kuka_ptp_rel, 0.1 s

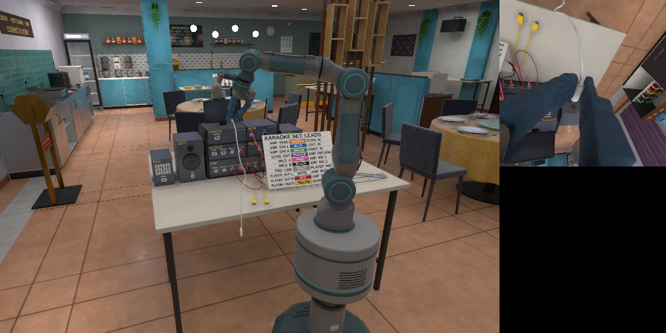R joints -73 -7 91 -10 75 67, 206 414 1250, 27 29 -92, -14 96 26, 9. Torso joints 67. Base. Camera -1007 570 1511, 92 -18 -36, -19 -98 -1

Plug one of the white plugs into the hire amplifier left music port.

GRIP(4.8)
SET_base({forward 0.8, left -7.8, turn_left -0.04})
